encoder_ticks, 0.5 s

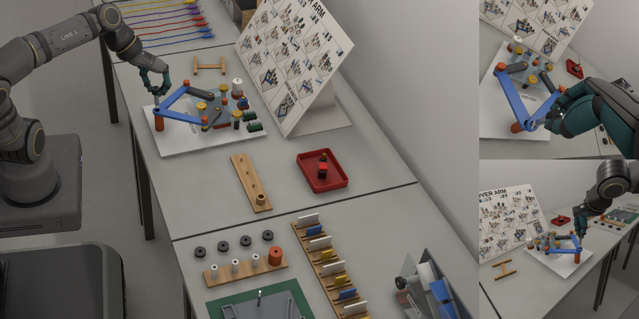R joints -72 -29 -35 120 -51 69 70, 389 75 146, 0 0 -100, 94 -34 0, 12, tips 13 25 104, 18 50 105, 3 50 106. Torso joints 345. Camera 353 -1159 1134, 14 69 -71, 99 -16 4
1228,1716,1648,3411,1470,2836,2844,12,13,25,104,18,50,105,3,50,106,345

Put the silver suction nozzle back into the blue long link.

1219,1736,1630,3398,1491,2835,2828,0,13,40,99,17,41,102,4,42,103,345
